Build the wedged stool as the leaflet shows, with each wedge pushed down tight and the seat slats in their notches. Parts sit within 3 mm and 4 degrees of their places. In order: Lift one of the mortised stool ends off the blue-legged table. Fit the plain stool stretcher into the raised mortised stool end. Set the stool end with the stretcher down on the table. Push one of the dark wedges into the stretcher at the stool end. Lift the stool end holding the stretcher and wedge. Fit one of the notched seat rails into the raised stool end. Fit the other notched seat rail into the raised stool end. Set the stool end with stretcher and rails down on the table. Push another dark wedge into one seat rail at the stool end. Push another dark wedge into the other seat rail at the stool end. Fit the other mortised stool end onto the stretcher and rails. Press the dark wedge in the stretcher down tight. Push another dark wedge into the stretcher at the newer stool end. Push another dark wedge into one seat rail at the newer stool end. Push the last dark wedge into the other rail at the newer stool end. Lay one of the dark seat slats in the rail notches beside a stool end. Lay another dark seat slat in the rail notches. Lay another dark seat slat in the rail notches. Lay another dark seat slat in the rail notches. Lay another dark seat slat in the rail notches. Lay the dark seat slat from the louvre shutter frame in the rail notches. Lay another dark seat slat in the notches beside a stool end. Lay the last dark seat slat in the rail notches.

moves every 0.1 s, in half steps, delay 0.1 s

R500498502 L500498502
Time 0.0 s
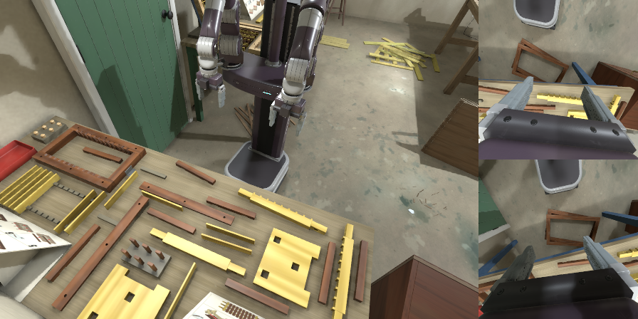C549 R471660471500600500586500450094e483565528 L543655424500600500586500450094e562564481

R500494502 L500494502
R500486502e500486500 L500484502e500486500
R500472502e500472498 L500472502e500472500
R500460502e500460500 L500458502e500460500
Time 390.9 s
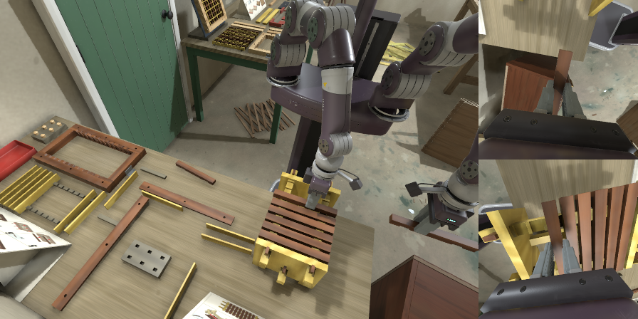C549 R558669353494599486463485408021e553559405 L620651325500600500540500592020e622539368

hold
hold
hold
R498494504
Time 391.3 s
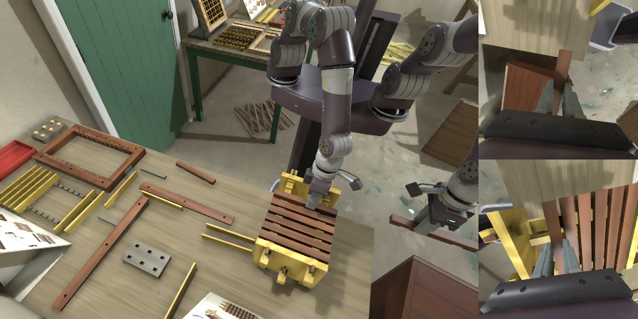C549 R558669352495599487463485408021e553559405 L620651325500600500540500592020e622539369

R498492502
R500492502500500498500
R500492504
R500494504
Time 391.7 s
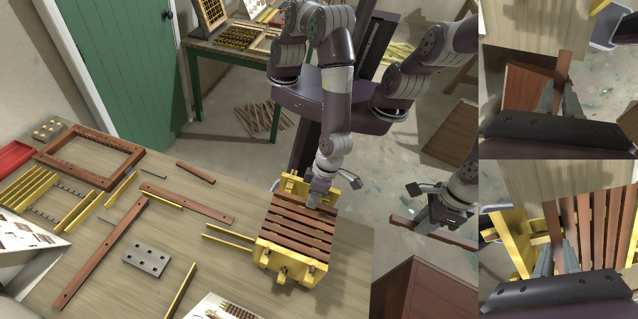C549 R558668352495599487463486408021e553558405 L620651325500600500540500592020e622539368

hold
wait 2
R500500502
R500504502
R500504502498500498500
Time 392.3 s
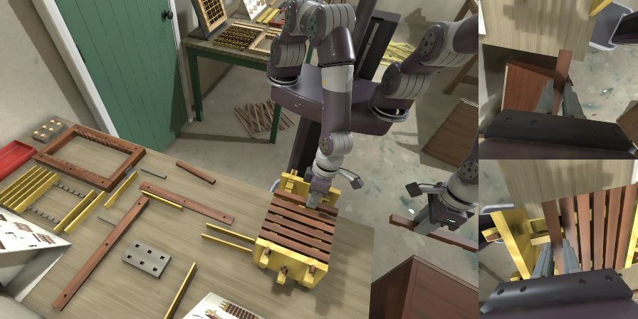C549 R558668352495599487463486408021e553558405 L620651325500600500540500592020e622539368

R498504502
R498502504
R498502504
hold
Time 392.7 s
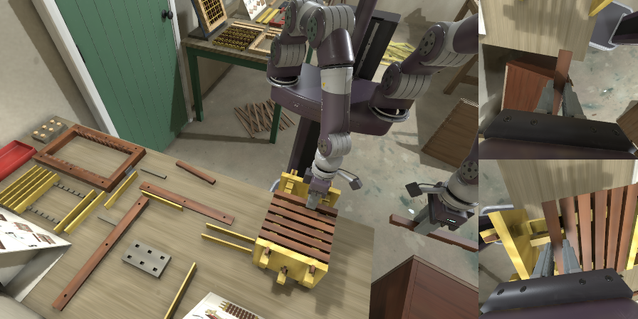C549 R558669352496599486463486408021e553559405 L620651325500600500540500592020e622539368

R502498502
R502500502
R500502502
R498502504
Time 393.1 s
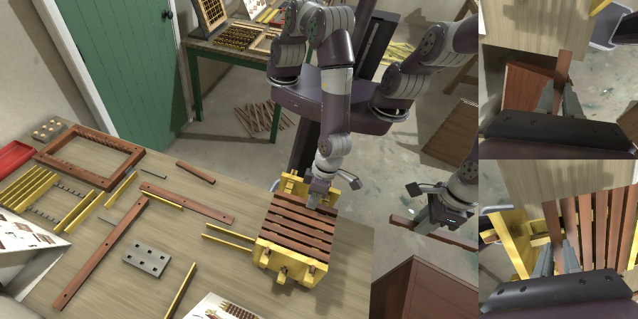C549 R558669352496599486463485408021e553559405 L620651325500600500540500592020e622539368

R500500506
R500500506
R500502504
hold
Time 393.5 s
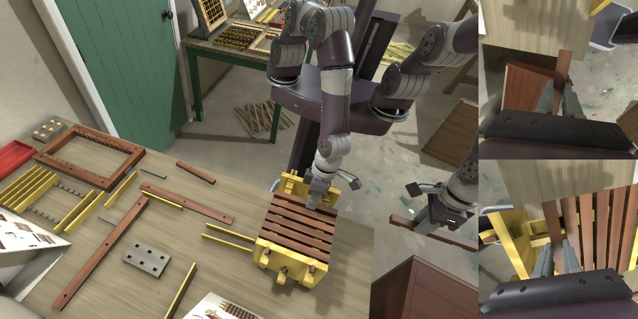C549 R558670353496599486463485408021e553559405 L620651325500600500540500592020e622539368

R498502504
hold
hold
R500500504500500500514
R500500504500500500504
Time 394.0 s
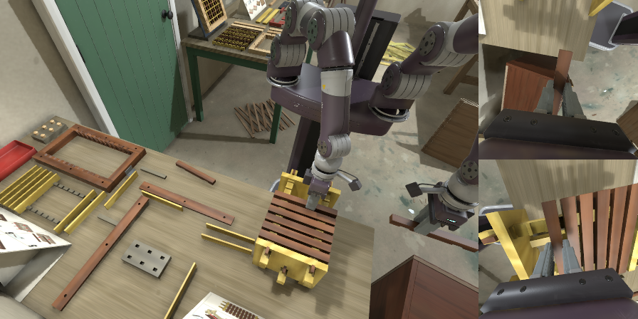C549 R558670353496599486463485408022e553560404 L620651325500600500540500592020e622539368

hold
hold
hold
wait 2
R498490502
